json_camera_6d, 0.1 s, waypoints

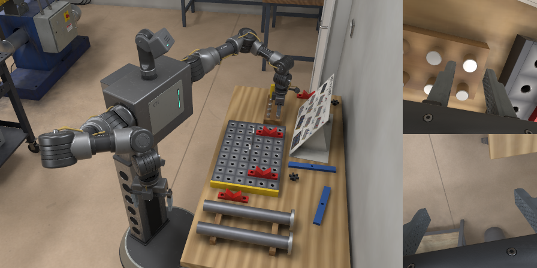R -167 247 1381, 3 77 64, 99 8 -14, 110. L 423 -126 2174, 3 77 64, -23 63 -75, 36. Base. Camera 2238, -3 -77 -64
{"right": {"position": [-0.167, 0.247, 1.381], "rotation": [0.161, -0.635, 0.755, 0.986, 0.081, -0.143], "gripper": 0.110}, "left": {"position": [0.423, -0.126, 2.174], "rotation": [0.973, 0.123, -0.196, -0.230, 0.625, -0.746], "gripper": 0.036}, "base": [0.000, 0.000, 0.000]}

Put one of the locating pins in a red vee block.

{"right": {"position": [-0.168, 0.248, 1.381], "rotation": [0.160, -0.633, 0.757, 0.987, 0.080, -0.141], "gripper": 0.110}, "left": {"position": [0.423, -0.117, 2.180], "rotation": [0.972, 0.133, -0.196, -0.236, 0.624, -0.745], "gripper": 0.036}, "base": [0.000, 0.000, 0.000]}
